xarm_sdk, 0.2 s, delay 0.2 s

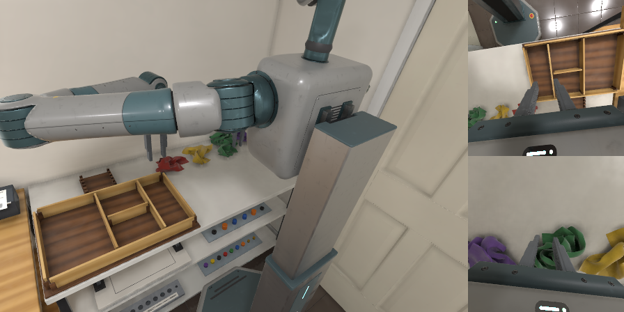R 644 -305 46, 0 0 -100, 16 99 0, 34. L 393 293 307, 0 0 -100, -1 100 0, 39. Base. Camera -352 576 855, 63 -55 -56, -59 -80 12
right.set_servo_cartesian([644.5, -304.6, 46.2, -179.8, 0.1, 170.6])
right.set_gripper_position(224)
left.set_servo_cartesian([393.1, 293.4, 306.7, -179.8, 0.2, -179.6])
left.set_gripper_position(262)
base.move(0.0, 0.0, 0.0)

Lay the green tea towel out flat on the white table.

right.set_servo_cartesian([645.6, -304.0, 41.2, -179.7, 0.1, 170.6])
left.set_servo_cartesian([393.0, 293.2, 306.7, -179.7, 0.2, -179.6])
base.move(0.1, 0.1, 0.0)
